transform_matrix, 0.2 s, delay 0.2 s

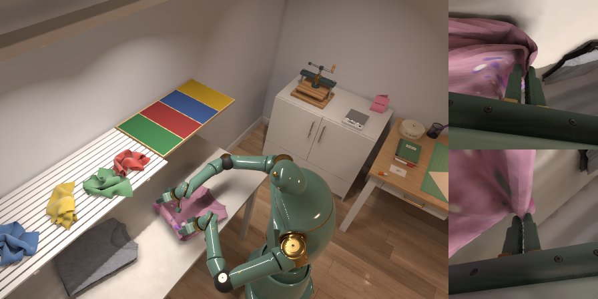R 754 -128 855, 72 -11 -68, 56 67 49, 4. L 608 47 855, 67 -9 -74, 59 67 45, 7. Base. Camera 471 892 2302, -3 -71 -70, -100 -4 8
right matrix: -0.405 0.558 0.725 0.754 0.734 0.671 -0.107 -0.128 -0.546 0.488 -0.681 0.855; gripper: 0.004
left matrix: -0.451 0.594 0.666 0.608 0.740 0.667 -0.093 0.047 -0.499 0.450 -0.740 0.855; gripper: 0.007
base: 0.000 0.000 0.000

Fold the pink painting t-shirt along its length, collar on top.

right matrix: -0.400 0.538 0.742 0.765 0.742 0.665 -0.082 -0.117 -0.538 0.518 -0.665 0.842; gripper: 0.003
left matrix: -0.450 0.578 0.680 0.620 0.743 0.665 -0.073 0.058 -0.495 0.473 -0.729 0.842; gripper: 0.006
